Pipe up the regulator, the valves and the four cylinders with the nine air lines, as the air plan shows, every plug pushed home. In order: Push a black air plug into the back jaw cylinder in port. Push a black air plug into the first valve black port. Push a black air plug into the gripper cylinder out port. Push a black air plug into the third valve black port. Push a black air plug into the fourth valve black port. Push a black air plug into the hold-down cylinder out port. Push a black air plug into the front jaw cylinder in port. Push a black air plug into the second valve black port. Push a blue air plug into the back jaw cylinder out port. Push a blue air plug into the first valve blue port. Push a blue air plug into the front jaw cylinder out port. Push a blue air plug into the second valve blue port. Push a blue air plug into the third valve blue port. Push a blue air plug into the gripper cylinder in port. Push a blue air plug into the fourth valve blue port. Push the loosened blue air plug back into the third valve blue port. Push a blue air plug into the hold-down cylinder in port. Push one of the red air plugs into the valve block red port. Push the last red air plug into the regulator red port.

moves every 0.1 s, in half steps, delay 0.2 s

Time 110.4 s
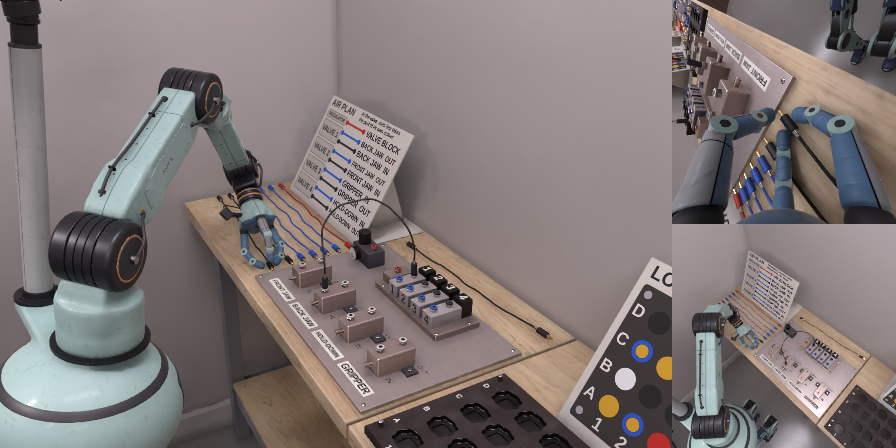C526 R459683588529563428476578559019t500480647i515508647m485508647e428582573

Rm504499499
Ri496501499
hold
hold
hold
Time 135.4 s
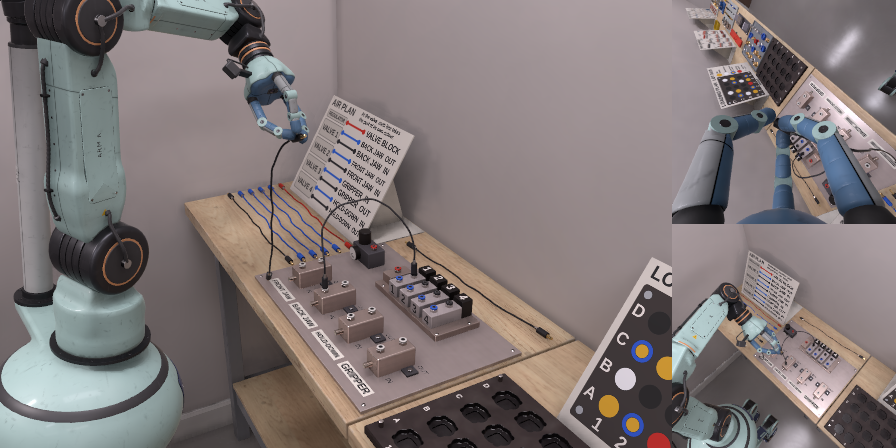C526 R479586525538564434467576556012t500480647i502500643m481509650e406532496

R508500481
R511500477
R513500474
R511500475
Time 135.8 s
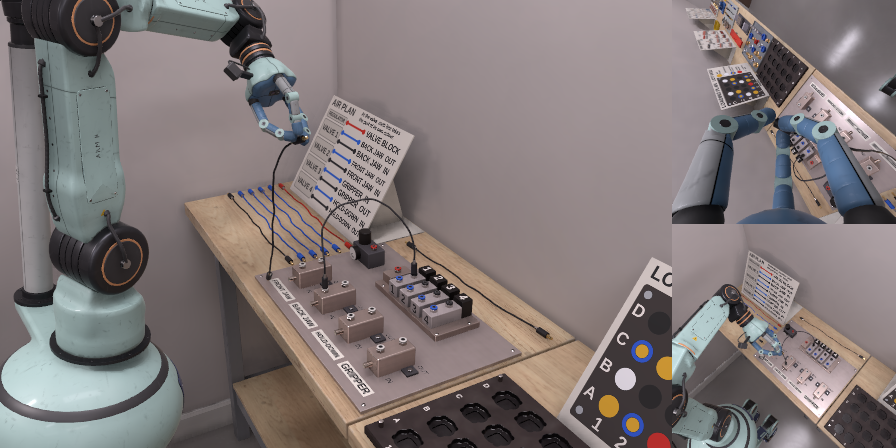C526 R481586522538565434467576556012t500480647i501500643m481509650e405531495

R508500479
R506504483
R508514485
R508524483
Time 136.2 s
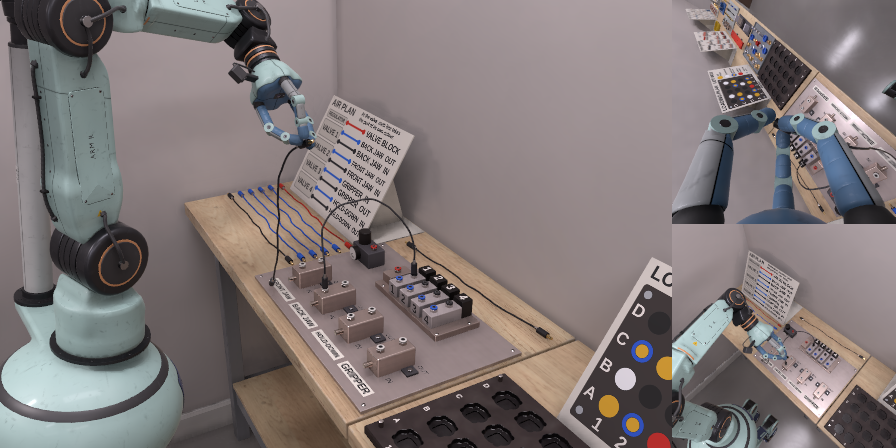C526 R483586517538565434467576556012t500480647i501500643m482509650e403531494

R513534476
R517542470
R520546468
R520548468
